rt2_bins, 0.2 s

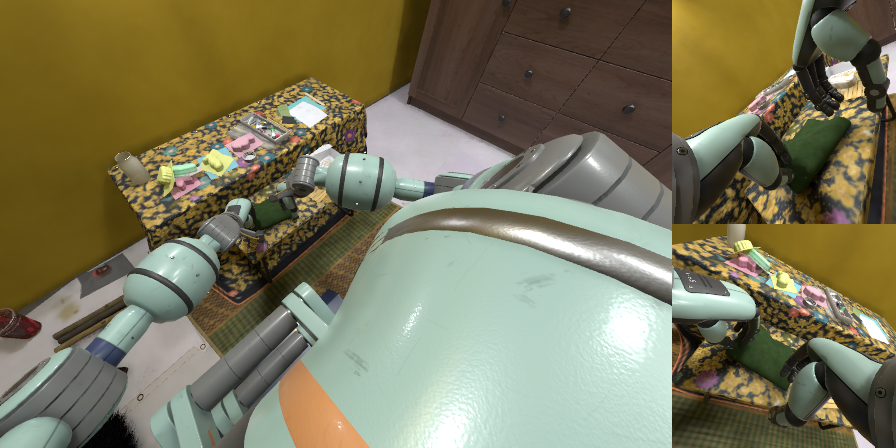R 507 -277 78, -10 12 -99, 96 -23 -13, 45, tips 15 16 124, 21 77 125, 4 77 125, -13 78 122. L 581 -184 51, 20 -16 -97, -75 61 -26, 7, tips 15 -36 124, 21 -58 125, 4 -58 125, -12 -58 121. Camera 94 -47 677, 39 -41 -82, -71 -71 1

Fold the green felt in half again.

0 127 133 114 126 131 126 135 128 128 128 128 128 128 128 128 128 128 128 128 128 128 117 128 128 128 237 128 128 128 128 128 128 128 128 128 128 128 128
